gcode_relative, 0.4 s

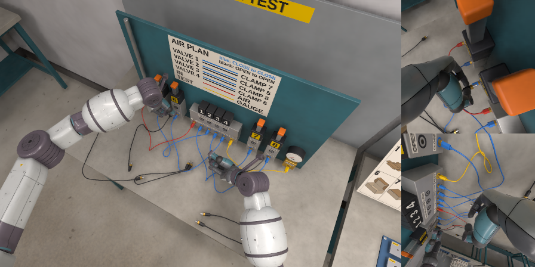R 830 -90 975, 19 98 -3, -1 -3 -100, 8, tips 24 38 133, 26 79 136, 9 54 93. L 949 170 928, 21 -55 -81, 4 -82 57, 0, tips 24 -43 133, 27 -70 136, 9 -56 78. Base. Camera 467 -288 1949, 40 25 -88, 48 -87 -3

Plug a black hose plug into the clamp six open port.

T1 G91 G1 X0.0 Y0.0 Z0.0 A0.0 B0.0 C0.0 S8.7
T2 G91 G1 X2.4 Y-0.2 Z1.5
